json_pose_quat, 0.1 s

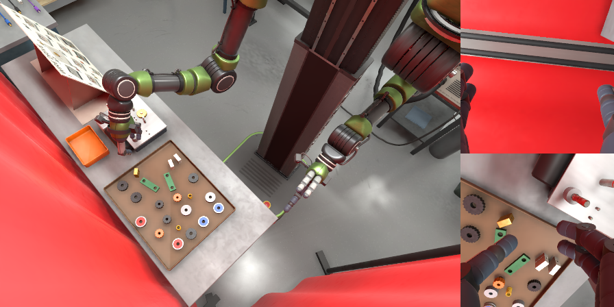R 544 -305 983, -2 0 -100, -87 -49 2, 42, tips 0 -30 146, 12 29 147, -12 29 147. L 359 215 1070, 100 0 7, 7 0 -100, 126, tips 0 75 145, 12 -74 147, -12 -74 147. Base. Camera 694 193 1857, -36 -24 -90, -67 74 7
{"right": {"position": [0.544, -0.305, 0.983], "rotation": [0.007, 0.862, -0.507, -0.010], "gripper": 0.042, "thumb": [0.000, -0.030, 0.146], "index": [0.012, 0.029, 0.147], "middle": [-0.012, 0.029, 0.147]}, "left": {"position": [0.359, 0.215, 1.070], "rotation": [0.518, -0.483, 0.481, -0.517], "gripper": 0.126, "thumb": [0.000, 0.075, 0.145], "index": [0.012, -0.074, 0.147], "middle": [-0.012, -0.074, 0.147]}, "base": [0.000, 0.000, 0.000]}

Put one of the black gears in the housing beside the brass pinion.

{"right": {"position": [0.591, -0.259, 0.981], "rotation": [0.005, 0.860, -0.510, -0.006], "thumb": [0.000, -0.030, 0.145]}, "left": {"position": [0.360, 0.215, 1.070], "rotation": [0.518, -0.482, 0.481, -0.517]}}
